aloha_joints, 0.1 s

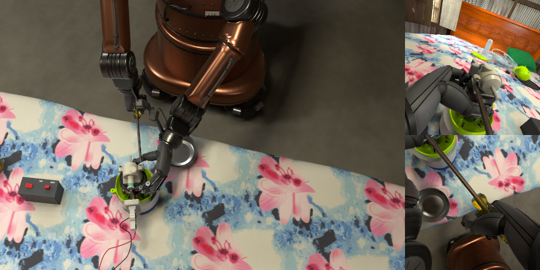R joints -10 74 -11 62 0 50 76, 567 -23 136, -27 67 -69, 24 -64 -73, 0, tips 29 46 96, 17 34 55, 5 33 55, -7 29 51. L joints 10 103 35 33 -31 -20 45, 773 -5 138, 55 -76 -34, -81 -59 -1, 56, tips 12 -4 105, 18 -72 106, 4 -72 105, -10 -76 102. Torso joints 8. Camera 1172 264 1273, -44 -11 -89, -25 97 1
[0.173, 1.806, 0.609, 0.583, -0.545, -0.347, 0.778, 0.69, 0.012, -0.004, 0.105, 0.018, -0.072, 0.106, 0.004, -0.072, 0.105, -0.010, -0.076, 0.102, -0.181, 1.285, -0.191, 1.087, -0.003, 0.872, 1.334, 0.00, 0.029, 0.046, 0.096, 0.017, 0.034, 0.055, 0.005, 0.033, 0.055, -0.007, 0.029, 0.051, 0.008]

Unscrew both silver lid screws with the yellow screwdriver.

[0.174, 1.805, 0.609, 0.585, -0.541, -0.347, 0.777, 0.51, 0.013, -0.036, 0.100, 0.017, -0.050, 0.103, 0.004, -0.060, 0.103, -0.010, -0.072, 0.103, -0.035, 1.306, -0.046, 1.004, 0.091, 0.985, 1.189, 0.00, 0.029, 0.048, 0.096, 0.018, 0.036, 0.050, 0.006, 0.035, 0.049, -0.008, 0.033, 0.048, 0.008]
